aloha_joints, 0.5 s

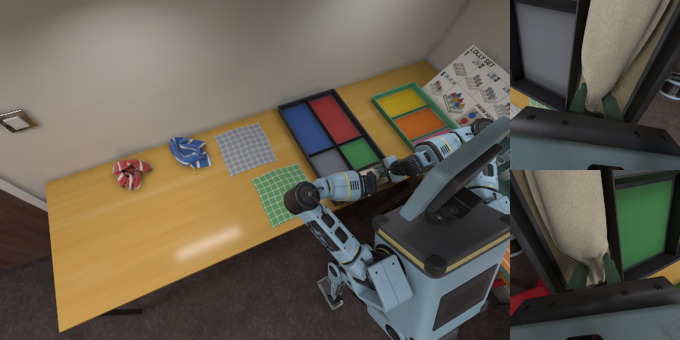R joints 142 39 -106 137 -106 80 9, 427 -139 844, 37 0 -93, 93 0 37, 27. L joints 144 26 -106 131 -103 79 17, 427 78 844, 37 0 -93, -93 0 -37, 27. Torso joints 292. Base. Camera 160 680 1943, 41 -22 -89, -41 -91 4
[2.507, 0.460, -1.853, 2.291, -1.799, 1.371, 0.292, 0.25, 2.478, 0.687, -1.846, 2.392, -1.845, 1.397, 0.164, 0.25, 0.292, 0.000, 0.000, 0.000]

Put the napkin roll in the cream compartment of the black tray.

[2.500, 0.470, -1.829, 2.241, -1.698, 1.366, 0.211, 0.50, 2.477, 0.690, -1.823, 2.343, -1.738, 1.391, 0.094, 0.50, 0.292, 0.000, 0.000, 0.000]
